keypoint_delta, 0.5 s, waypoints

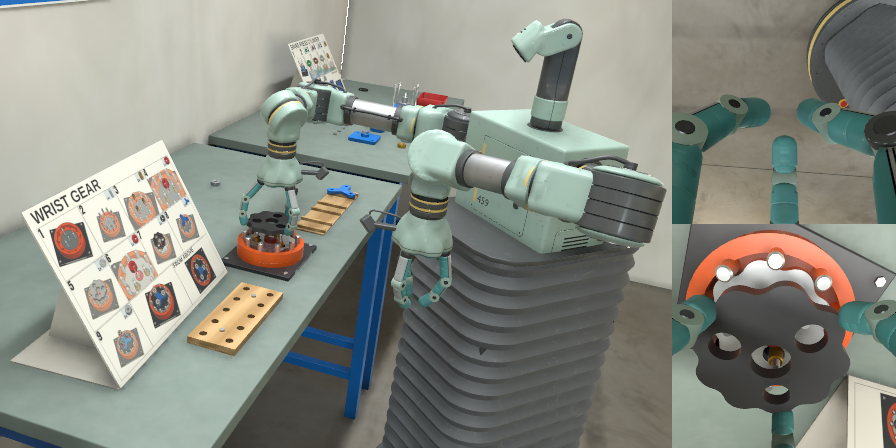R -66 584 1356, 1 100 0, -41 0 -91, 97, tips 0 -54 147, 40 23 146, -60 33 146. L 184 536 986, 0 100 0, -32 0 95, 21, tips 0 18 146, 16 -9 147, -16 -9 147. Base. Camera 676, 4 39 92, 99 -11 0

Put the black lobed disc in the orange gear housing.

R500510500493500487507500513t500522497i472487492m533481499 L501501500501500496498499504t500500500i500500500m499500500 B500500500
